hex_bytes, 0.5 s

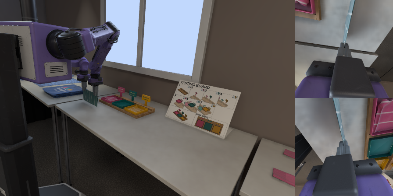R -365 358 1192, 0 100 0, 67 0 74, 2. L -493 359 1308, 0 100 0, -67 0 -74, 2. Base. Camera 473, 2 29 96, 100 -8 0

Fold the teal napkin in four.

800800800800800800FA98028017F6800800800FAB800800800
